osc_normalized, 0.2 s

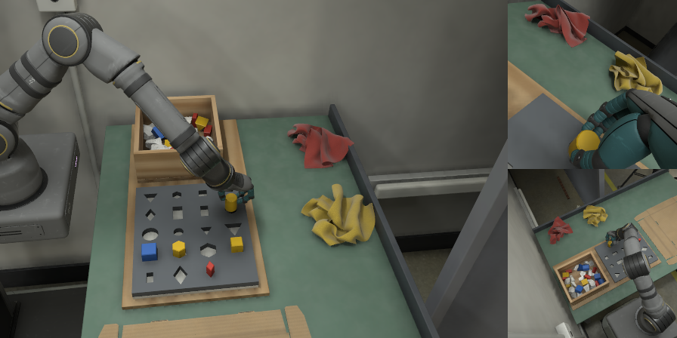R 538 -53 71, -17 28 -94, 99 5 -16, 22, tips 13 21 104, 18 54 105, 4 57 106. Base. Camera 421 -851 897, 15 72 -67, 99 -16 5

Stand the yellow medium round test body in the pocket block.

[-0.002, 0.004, -0.007, 0.000, 0.000, 0.000, 0.82, 0.000, 0.000, 0.000, 0.000, 0.000, 0.000, 0.000, 0.000, 0.000, 0.000, 0.000, 0.000]
